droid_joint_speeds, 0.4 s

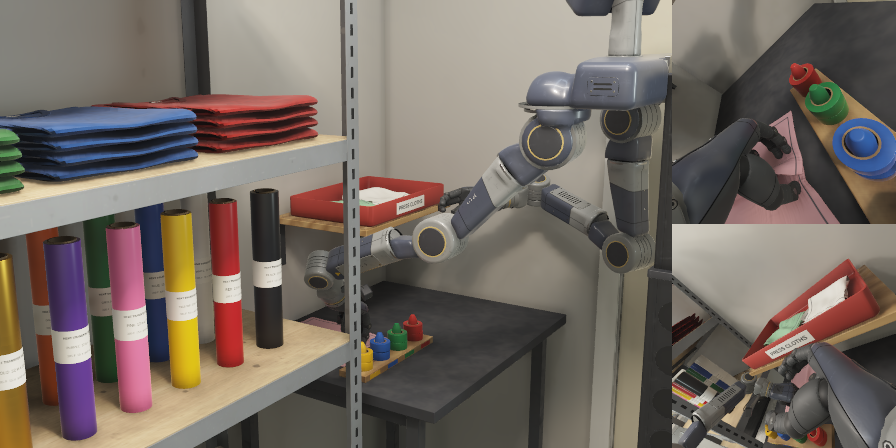R joints 12 0 6 106 76 -74 14, 447 -86 1075, 0 99 -17, 100 0 -1, 52, tips 15 13 124, 23 80 125, 6 80 125, -10 41 66, -21 40 59. L joints 8 50 -3 16 43 -73 -110, 575 161 778, 4 -2 -100, -4 100 -2, 39, tips 15 -20 124, 23 -73 126, 6 -75 126, -10 -40 66, -22 -39 59. Torso joints 675. Base. Camera -527 1656 1490, 59 -77 -22, -79 -61 -2

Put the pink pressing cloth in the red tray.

[0.00, 0.00, 0.00, 0.00, 0.00, 0.00, 0.00, 0.46, 0.000, 0.000, 0.000, 0.000, 0.000, 0.000, 0.000, 0.000, 0.000, 0.000, 0.000, 0.000, 0.000, 0.000, 0.000, 0.00, 0.04, 0.01, -0.10, 0.01, 0.04, -0.05, 0.62, 0.000, -0.001, 0.001, 0.000, -0.002, 0.002, 0.000, 0.003, 0.001, -0.001, 0.000, 0.003, 0.002, 0.000, 0.000, 0.000, 0.000, 0.000, 0.000]
